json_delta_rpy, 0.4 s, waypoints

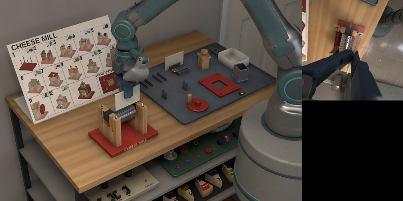R 403 375 205, 0 0 -100, -100 -7 0, 3. Base. Camera -759 1073 1165, 67 -46 -59, -56 -83 1

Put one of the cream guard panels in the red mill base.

{"arm": {"position": {"x": -0.4, "y": 0.1, "z": -9.9}, "grip": 0.00}, "base": {"forward": 0.0, "left": -0.2, "turn_left": 0.0}}
